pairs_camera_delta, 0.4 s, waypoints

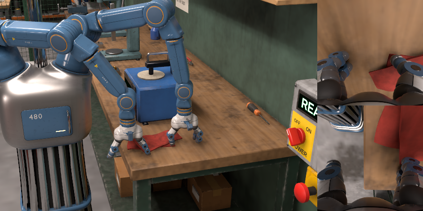R -114 176 1640, 1 92 40, 96 -11 25, 115, tips 0 -72 116, 15 71 117, -15 70 117. L 106 136 1727, 3 91 40, -96 14 -24, 80, tips 0 53 116, 15 -51 117, -15 -50 118. Camera 1682, 0 -92 -40

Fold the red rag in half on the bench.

R: position x=+0 y=+1 z=+1 rotation rx=-0.2 ry=-0.1 rz=+0.4 index index_x=+0 index_y=-2 index_z=+1 | L: position x=+21 y=-2 z=+6 grip=-1 thumb thumb_x=+0 thumb_y=-1 thumb_z=+0 index index_x=+0 index_y=+0 index_z=+0 middle middle_x=+0 middle_y=+0 middle_z=+0
